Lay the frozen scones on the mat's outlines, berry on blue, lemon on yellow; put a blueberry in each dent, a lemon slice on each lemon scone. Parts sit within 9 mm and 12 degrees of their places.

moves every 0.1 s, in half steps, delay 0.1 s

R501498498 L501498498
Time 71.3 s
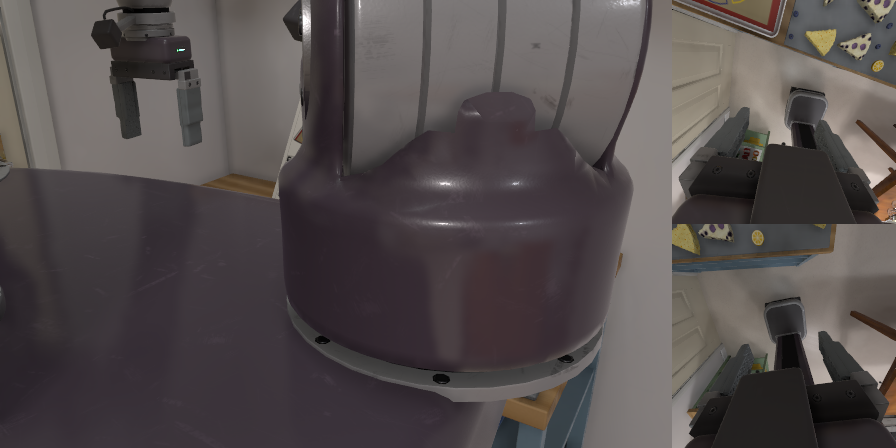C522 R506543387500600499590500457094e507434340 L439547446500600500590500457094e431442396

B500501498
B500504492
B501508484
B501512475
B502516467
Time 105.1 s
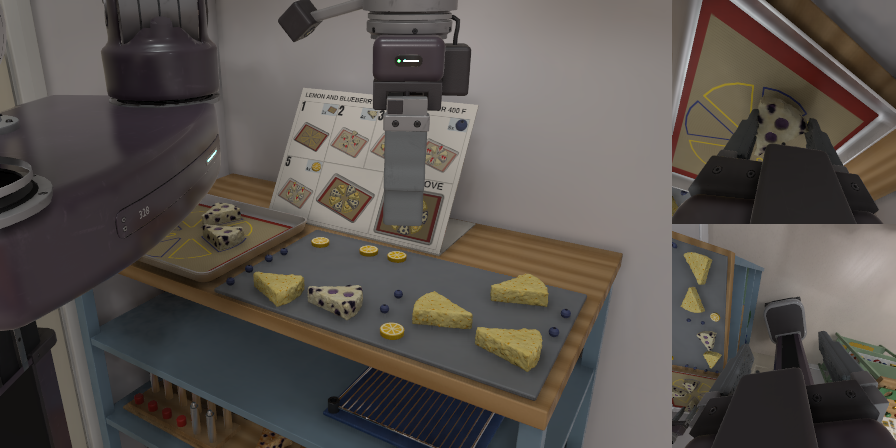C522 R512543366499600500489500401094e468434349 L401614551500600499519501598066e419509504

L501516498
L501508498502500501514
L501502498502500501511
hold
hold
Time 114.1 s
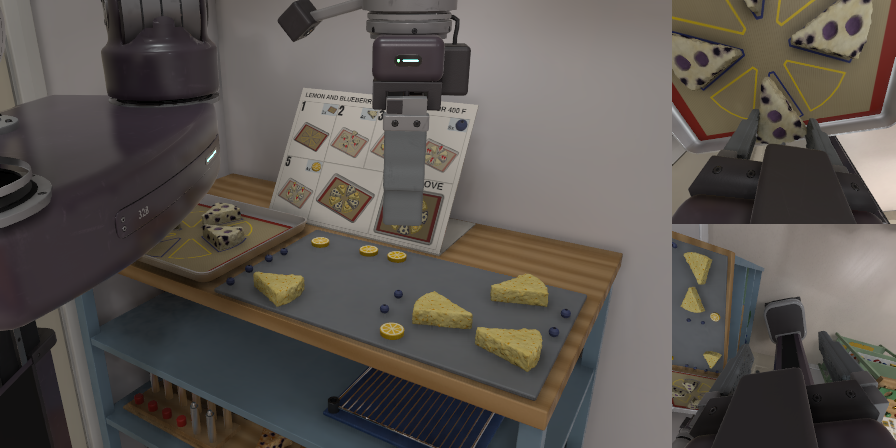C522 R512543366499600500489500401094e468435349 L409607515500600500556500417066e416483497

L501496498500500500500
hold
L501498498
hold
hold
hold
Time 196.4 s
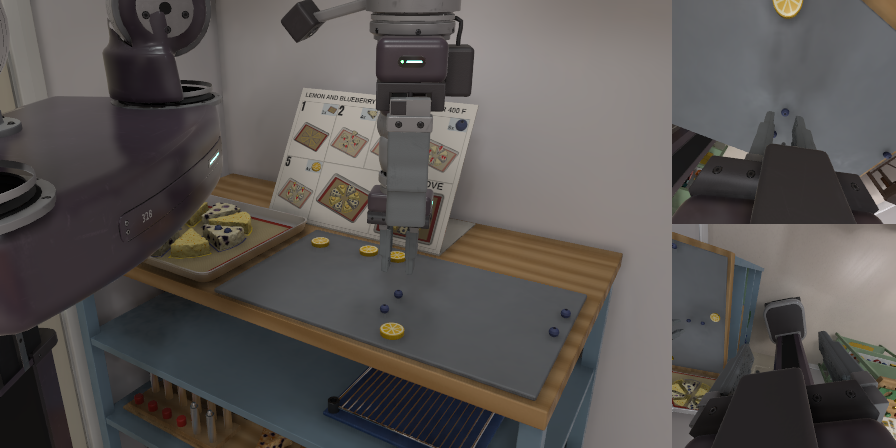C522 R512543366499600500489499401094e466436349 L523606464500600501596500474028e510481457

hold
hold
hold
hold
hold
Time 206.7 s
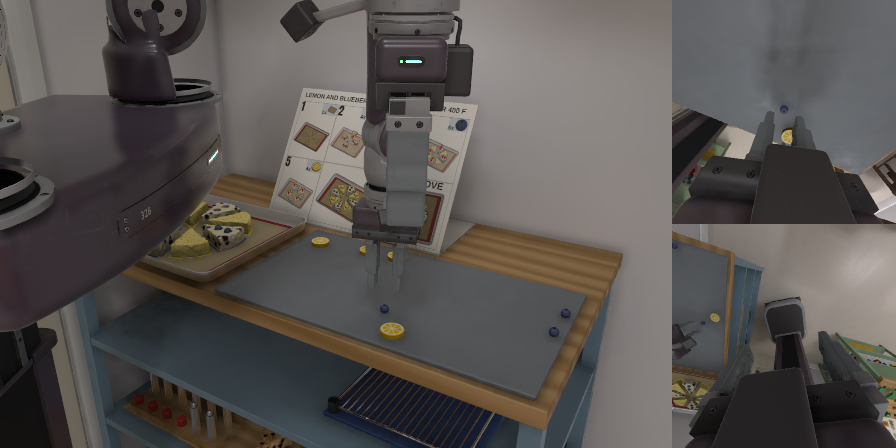C522 R512543366499600500489499401094e467435349 L516606452500600500596500473028e507480449

hold
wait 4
Re500498500 L498520499e494524499
Re502498501 L498540499e494544499
Re502498501 L498540499e498542499
L498532499
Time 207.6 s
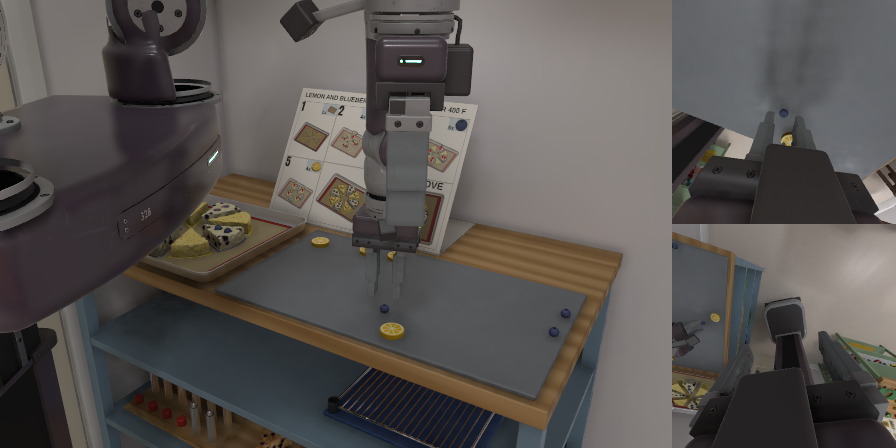C522 R512543366499600500489500401094e467435349 L517612452500600500596500473028e506487449

L496520498
L497508496
L499502497
hold
L498498499
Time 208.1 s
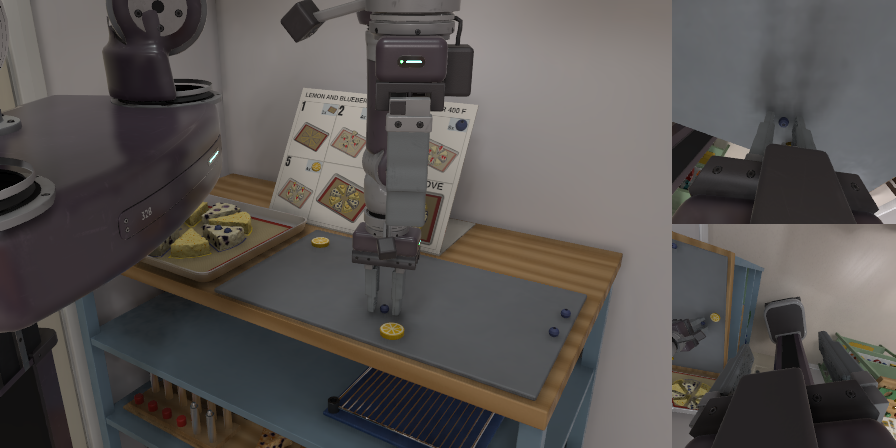C522 R512543366499600500489500401094e467435349 L517617452500600500596500473028e507491449

L498498499500500500484
hold
hold
hold
L498494499
L498482499
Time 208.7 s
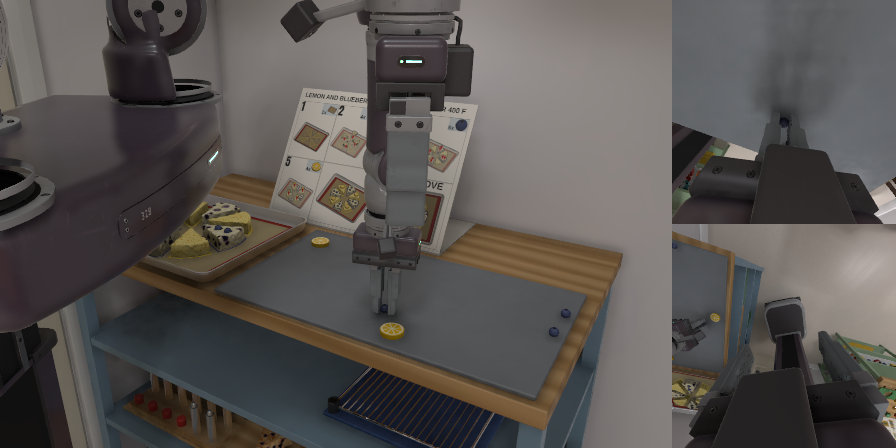C522 R512543366499600500489500401094e467435349 L517617452500600500596500473014e507490449

L498466499
L496454498
Re498500499 L496454498e497456501
L498470499e502474501
Le500492500
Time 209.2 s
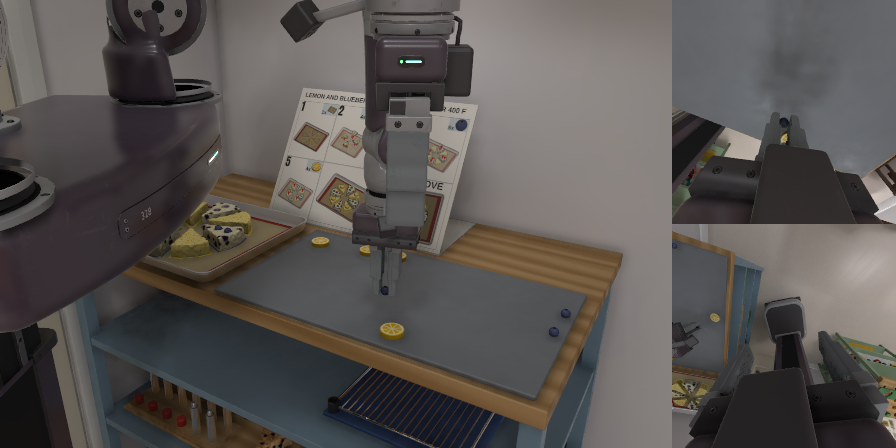C522 R512543366499600500489500401094e467435349 L517607452500600500596500473014e506481448

hold
hold
L496496518500502500500
L493492543
L484490570
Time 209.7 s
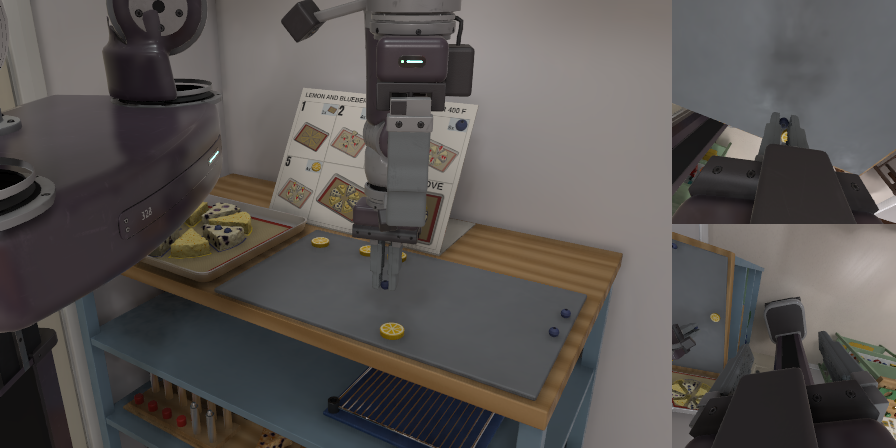C522 R512543366499600500489500401094e467435349 L516606455500600500596500472014e504480452

L471488593
L454488605500502500500
L442490607501502498500
L428490605
L419490599
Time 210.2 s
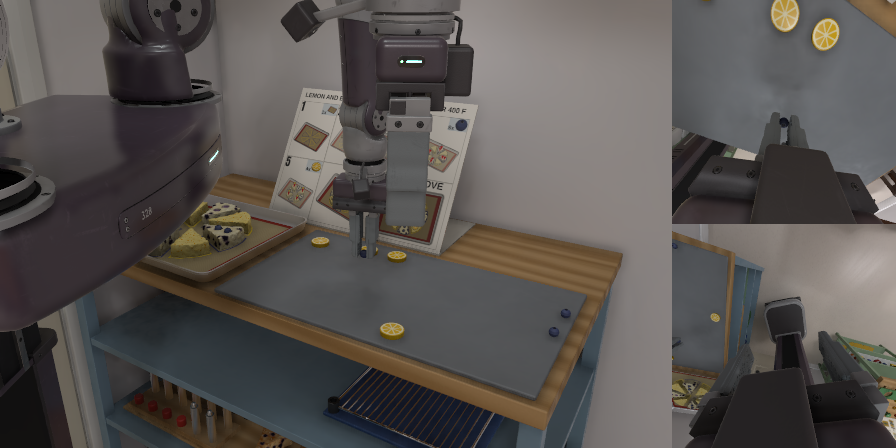C522 R512543366499600500489500401094e467435349 L506604482501600499596499471014e491478474

L410492592
L402494584502502501500
L395496576
L389496569
L385496560
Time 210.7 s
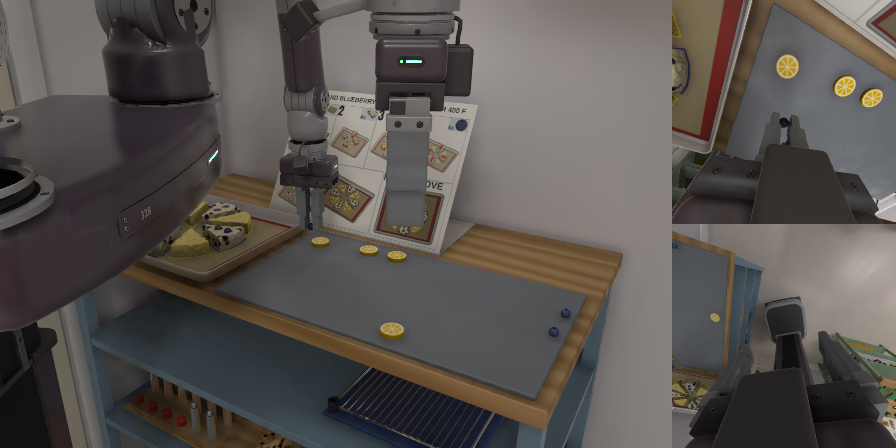C522 R512543366499600500489500401094e467435349 L480602506502600499595498470014e469478489

L382498552
L379498544501502503500
L375500535
L373502526
L372502517
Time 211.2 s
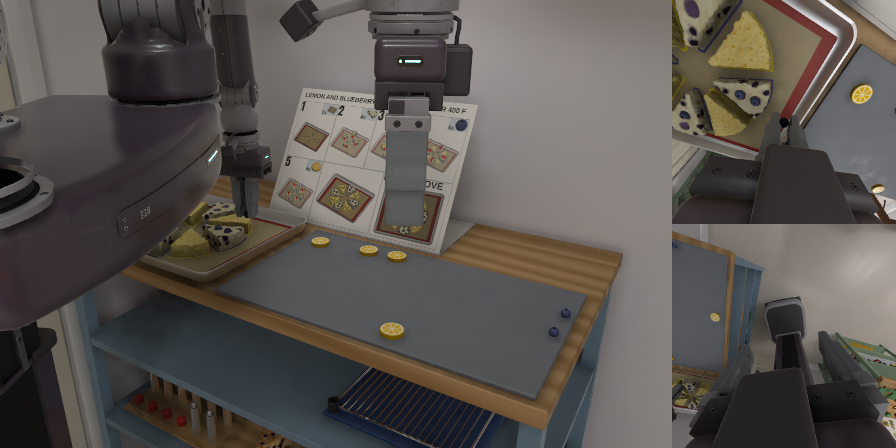C522 R512543366499600500489500401094e467435349 L447602519501600499595498469014e444480495

L371504505
L374504495501502503500
L386506483
L407506476
L437504474
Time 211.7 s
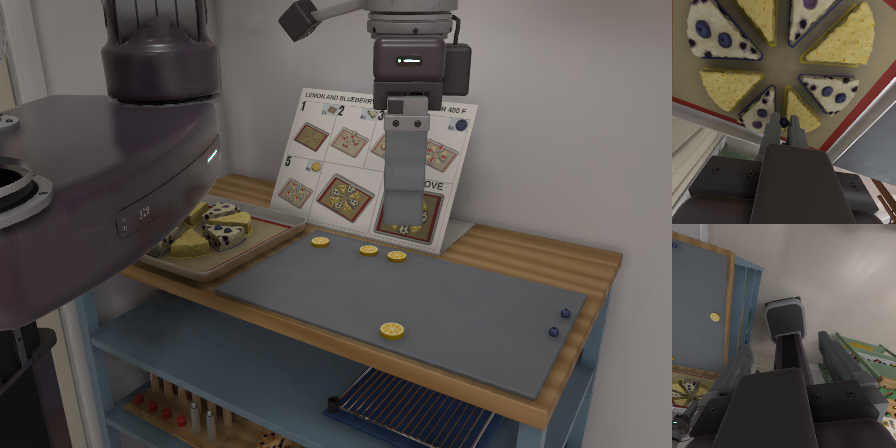C522 R512543366499600500489500401094e467435349 L414604519501600500595499468014e422483492

L459502478
L482502487
hold
L501498498
hold
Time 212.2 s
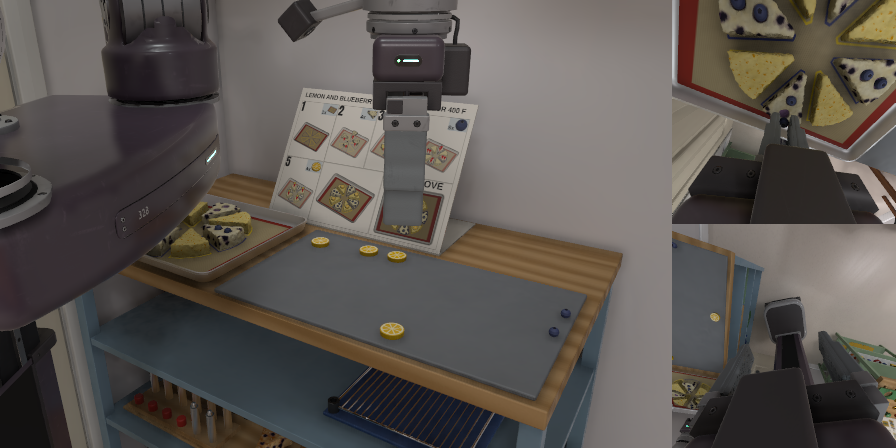C522 R512543366499600500489500401094e467435349 L407605516500600500595500468014e418484491

hold
hold
hold
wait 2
L501514494
L500530491
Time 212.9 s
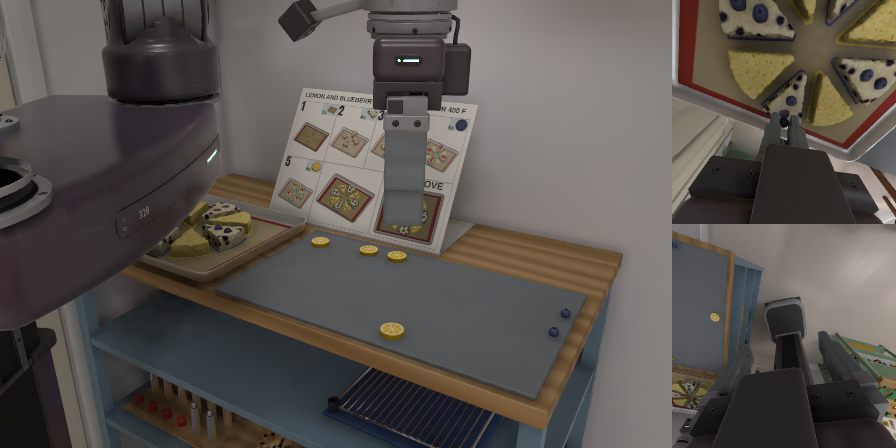C522 R512543366499600500489500401094e467435349 L407606515500600500595500468014e418485491

L499528493
L500520496
L502512496
L501506498502500501506
hold
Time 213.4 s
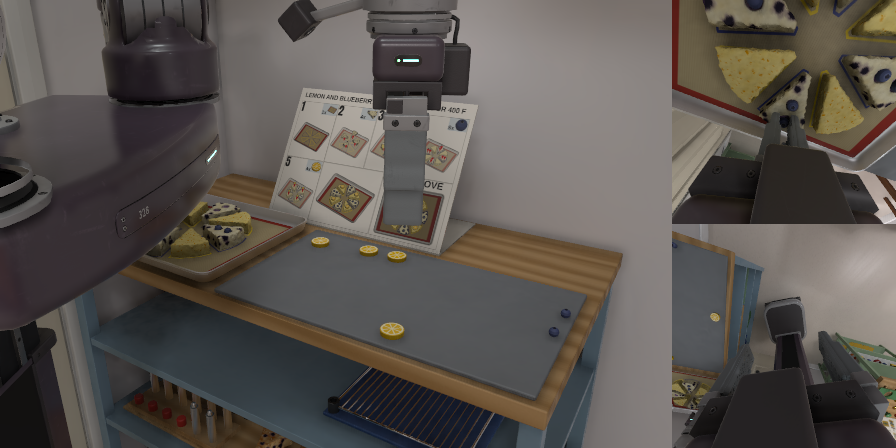C522 R512543366499600500489500401094e467435349 L407612515500600500595500468020e417489492

hold
hold
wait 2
L504478502
L514460509
L544464528
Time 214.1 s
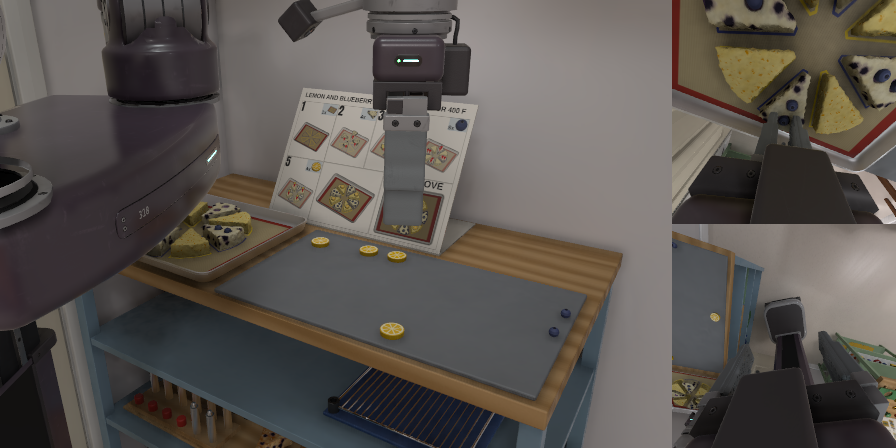C522 R512543366499600500489499401094e467435349 L407609515500600500595500468020e419486492

L580478547
L606486551
L621490544499500497508
L627492532
L628494519501498498500
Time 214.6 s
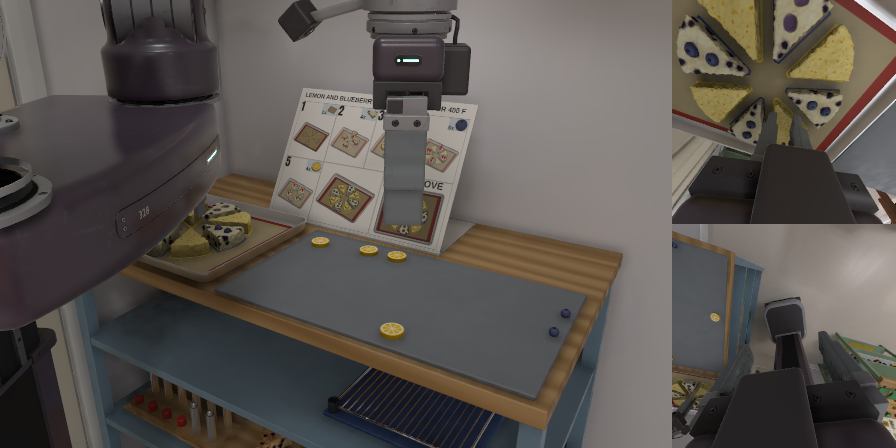C522 R512543367499600500489499401094e467435349 L433604527500600500595500469028e439484498

L631492509
L632494501
L632494492
L634496484
Re503500499 L631496476e584508473
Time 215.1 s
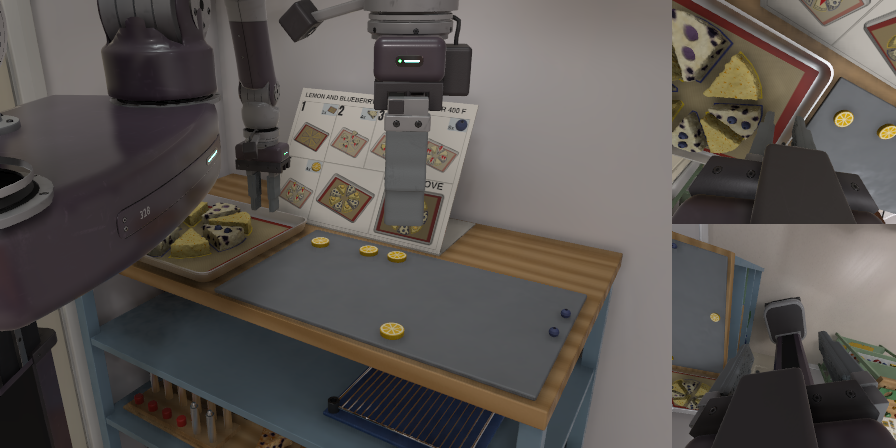C522 R512543366499600500489499401094e467435349 L469603528500600500595501470028e464484496

L626496467
L625496460
L624496455
L621496447499498497500
L618498439
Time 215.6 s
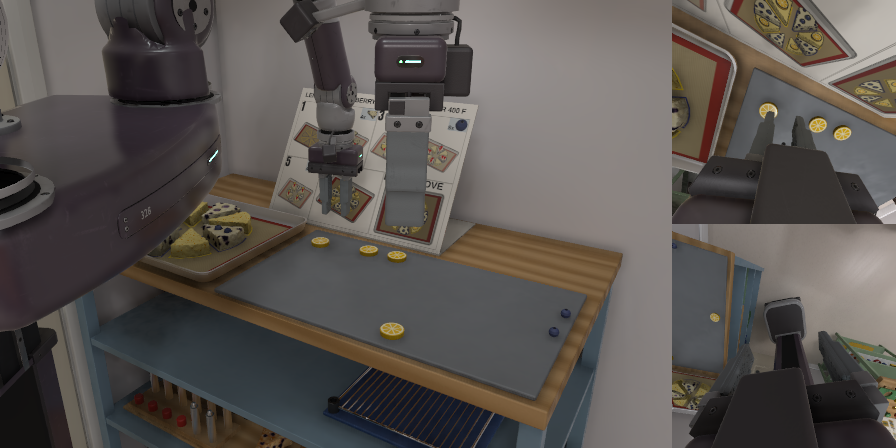C522 R512543366499600500489499401094e468435349 L504602518500600500595500470028e486485486

L613498434
L611498429
L607498425501500498500
L603498419
L600500412
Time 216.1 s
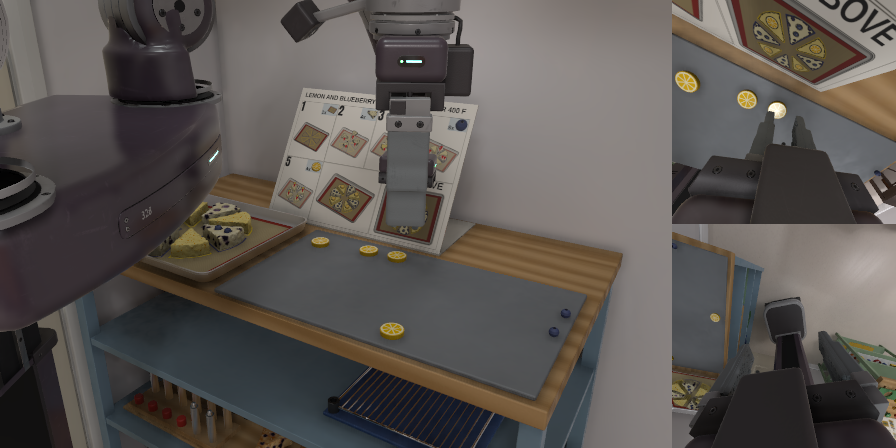C522 R512543366499600500489499401094e467435349 L535602498500600501596501471028e504489471

L595500408
L590500404
L586500399498498499500
L579502394
L575504390
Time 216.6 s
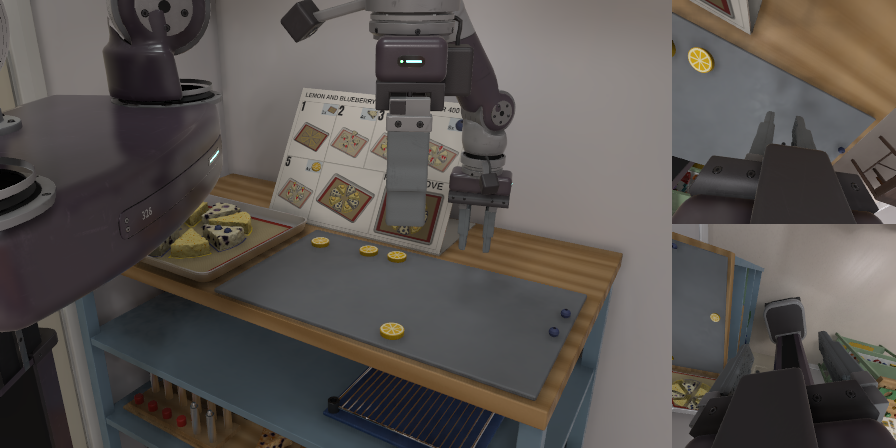C522 R512543366499600500489499401094e467435349 L561602472499600501596501472028e517495454

L566504385
L556506383
L538508387499498497500
L522508402
L509504426
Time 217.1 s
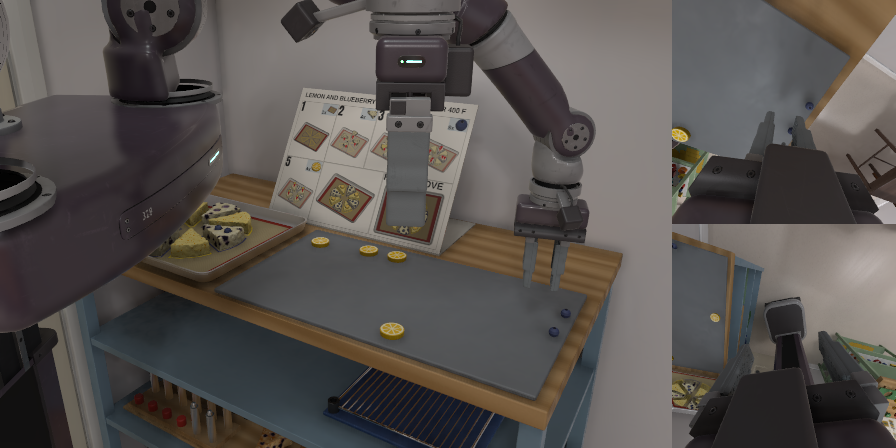C522 R512543366499600500489499401094e467435349 L575605442500600501596500473028e523503436

L498502453
L495502478
hold
hold
L498498499
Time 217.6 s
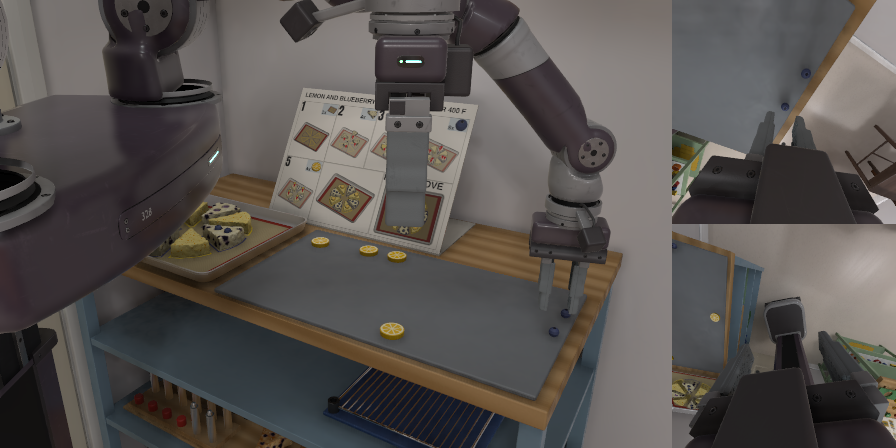C522 R512543366499600500489500401094e467435349 L576606433500600500596500472028e523503432

hold
hold
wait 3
L501520503
L502542505500498500500
L500544504
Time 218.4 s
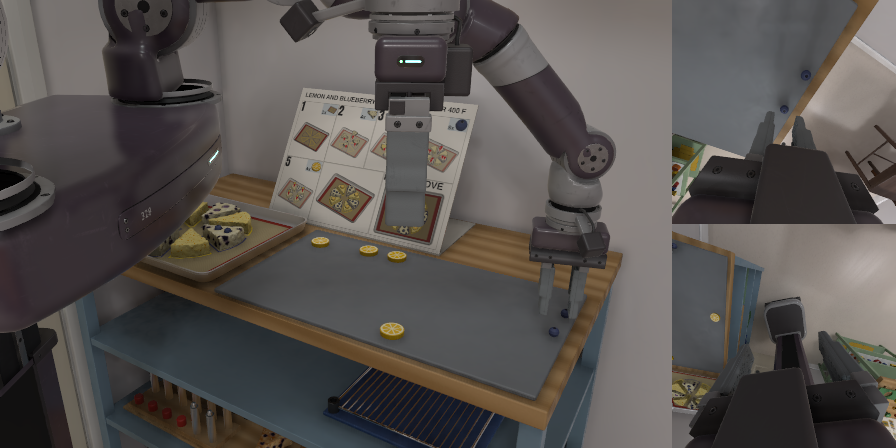C522 R512543366499600500489500401094e467435349 L576610434500600500596500473028e523509432

L499534502
L497520501
L498510499
hold
hold
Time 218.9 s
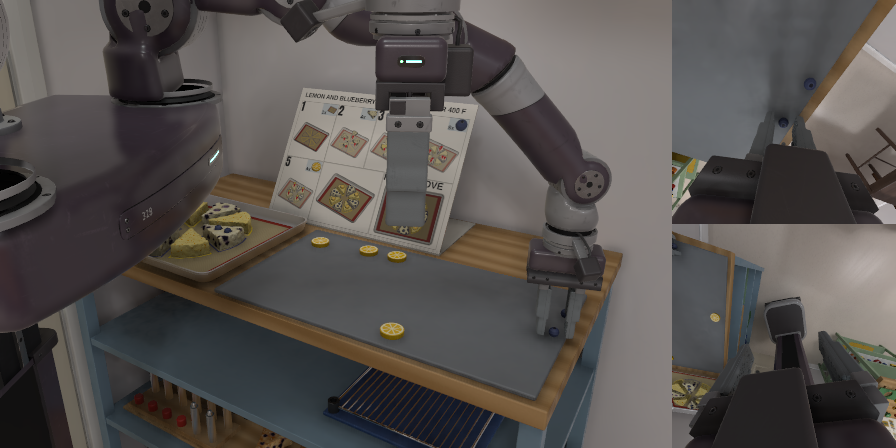C522 R512543366499600500489500401094e467435349 L577616434500600500596500473028e523515433

L498498499500500500484
hold
hold
hold
L498494499
L498480499
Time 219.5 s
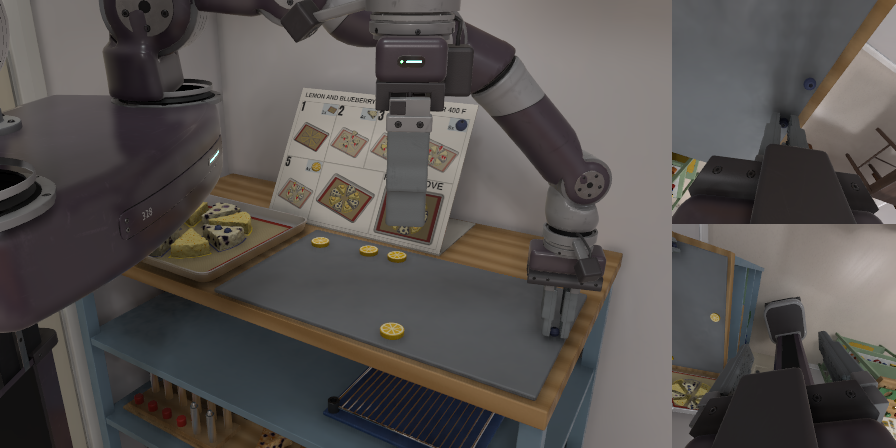C522 R512543366499600500489500401094e467435349 L577616434500600500596500473014e523514433

L496466498
L496454498
L498450499
L498468499
L498488499
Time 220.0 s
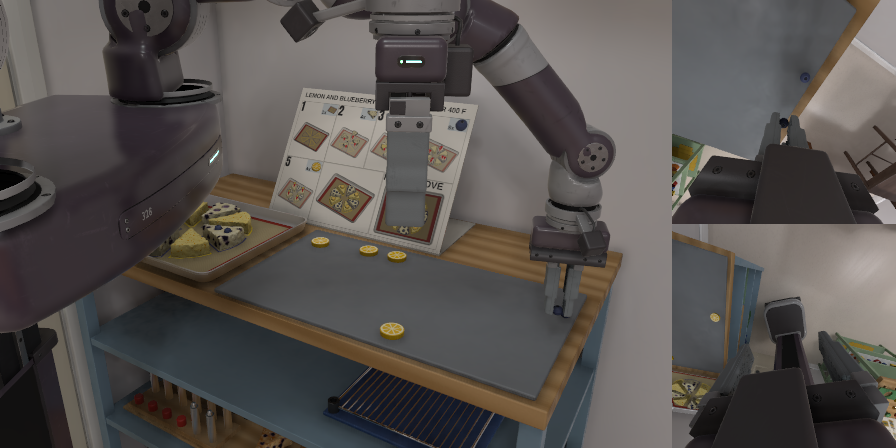C522 R512543366499600500489500401094e467435349 L577606434501600500596499473014e523504433

hold
hold
L484496515
L467494533
L447490555
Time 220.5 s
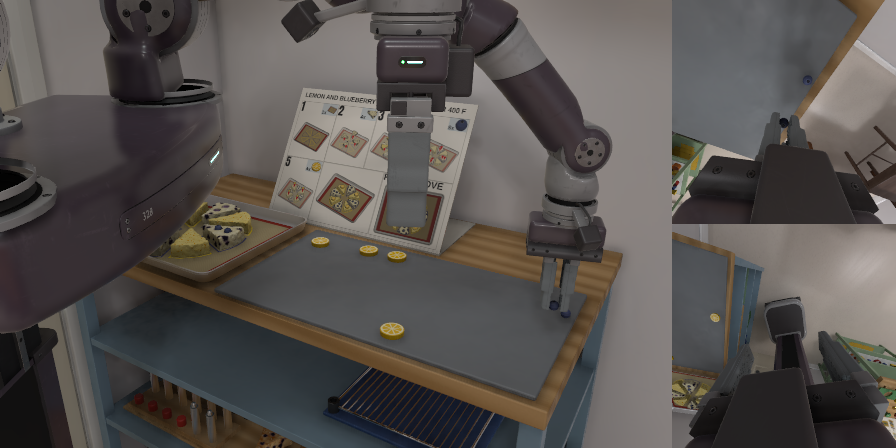C522 R512543366499600500489500401094e467435349 L574606438500600500596500473014e522501435

L430488573
L419488586
L414490592501502503500
L411490593
L410490592
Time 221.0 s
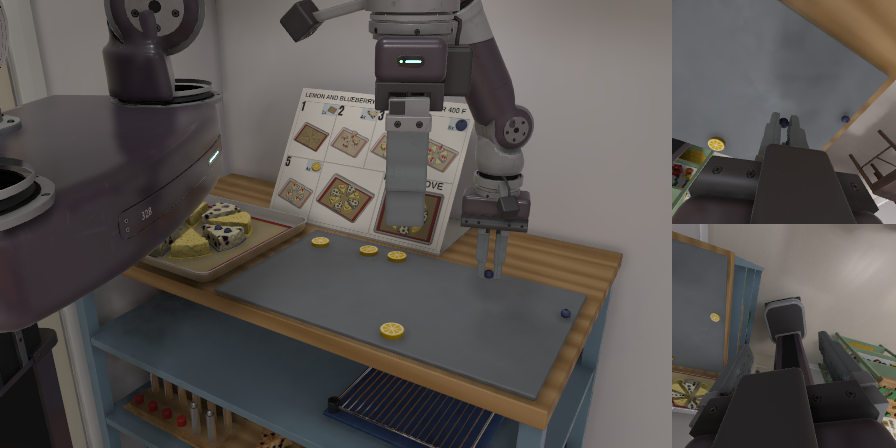C522 R512543366499600500489500401094e467435349 L552603461500600500596500472014e514489450

L408490591
L406492590502502501500
L405494588
L404494589
L403494587
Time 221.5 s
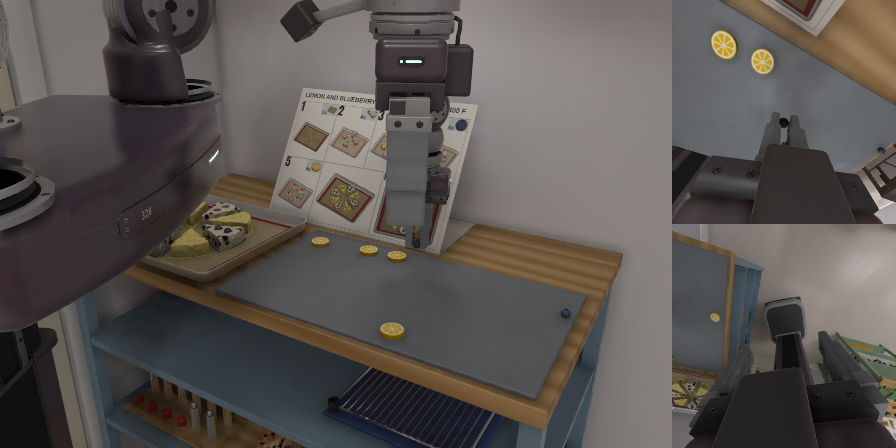C522 R512543366499600500489500401094e467435349 L527602487501600500596499472014e501482469

L400494583
L401496581
L399496582502502501500
L396496579
L395498576
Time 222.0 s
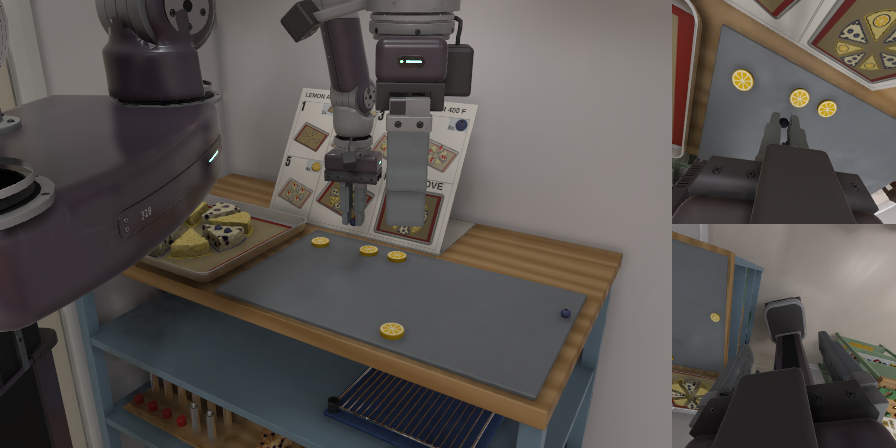C522 R512543366499600500489500401094e468435349 L500601509501600500596499471014e483481485

L393500575
L393500575
L390500572501502503500
L389500569
L389502571
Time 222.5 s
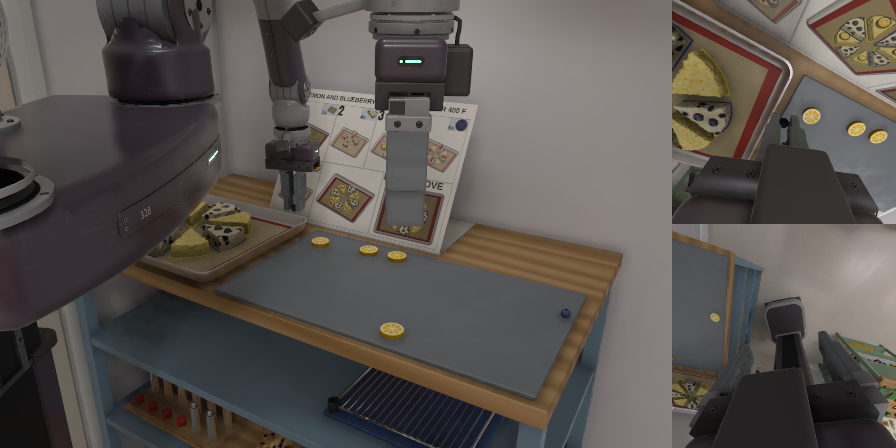C522 R512543366499600500489500401094e468435349 L471602530500600499595499470014e462484497

L388502568
L387504566502502501500
L389504565
L400504556
L415502548
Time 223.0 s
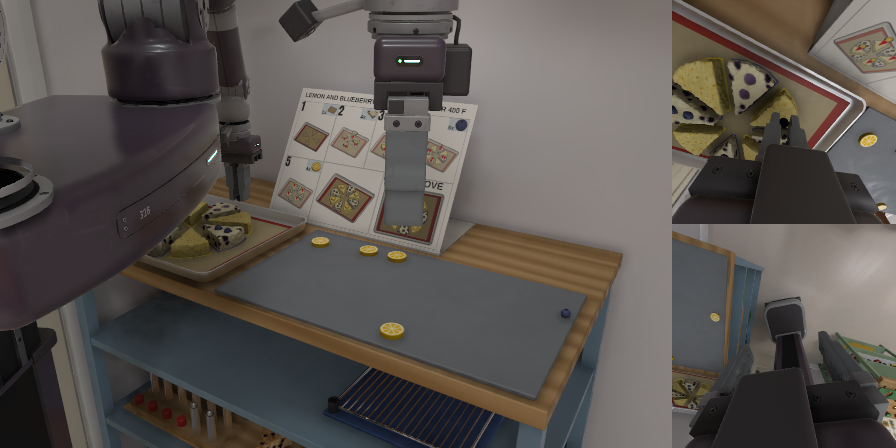C522 R512543366499600500489500401094e468435349 L441603548501600500595499469014e443492503

L437500534
L461500521
L481500511
hold
L498498499
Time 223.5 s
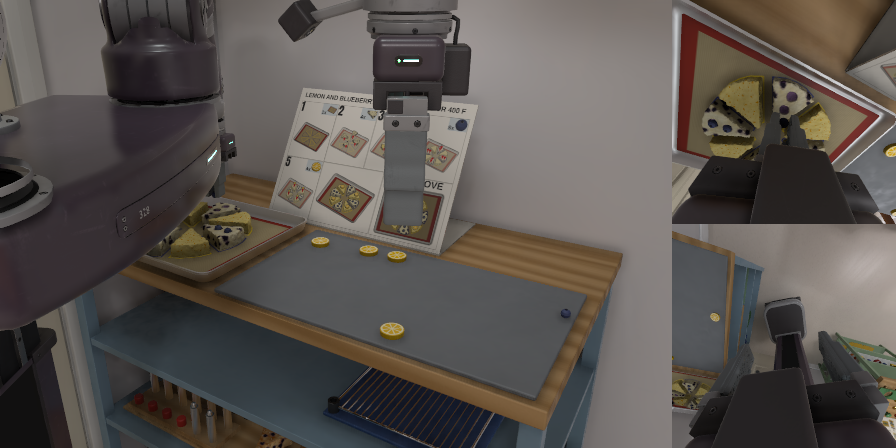C522 R512543366499600500489500401094e468435349 L431604553500600500595500469014e437497505

hold
hold
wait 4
L501514498
L503532499500502500500
L502532501
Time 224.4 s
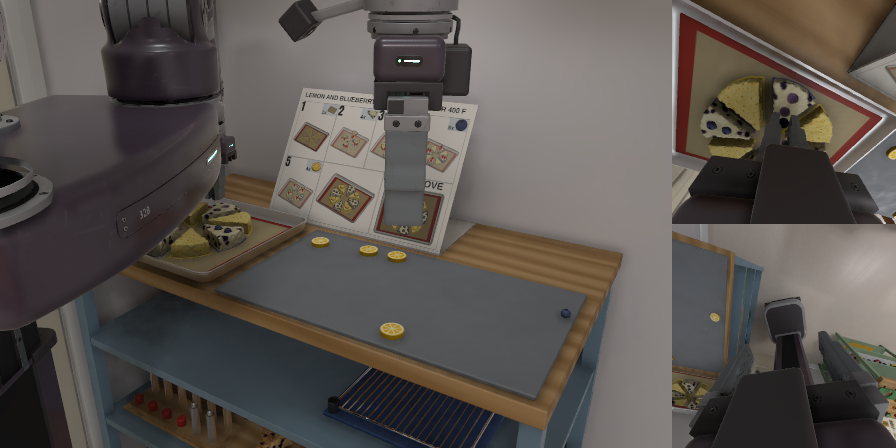C522 R512543366499600500489500401094e468435349 L431607553500600500595500468014e437500505

L500522500
L501512498
L500506496500500500506
L499502497
hold
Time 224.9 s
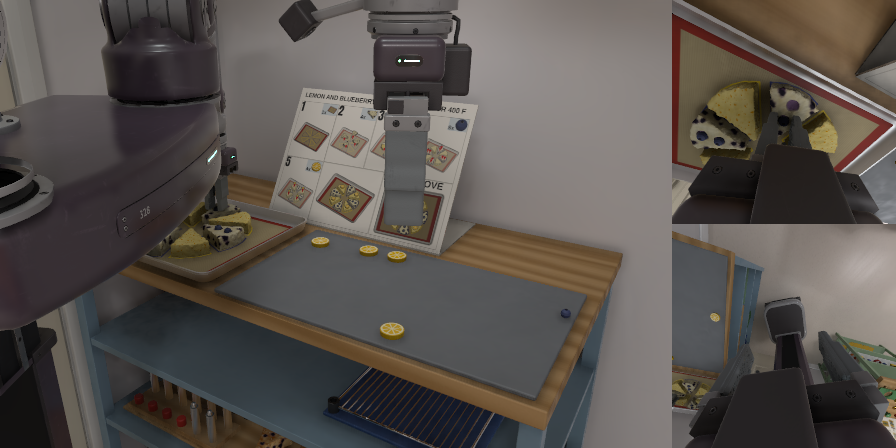C522 R512543366499600500489500401094e468435349 L431612553500600500595500468020e437504505

hold
hold
hold
L504478495
L514460489503502499500
L546464469503506499500
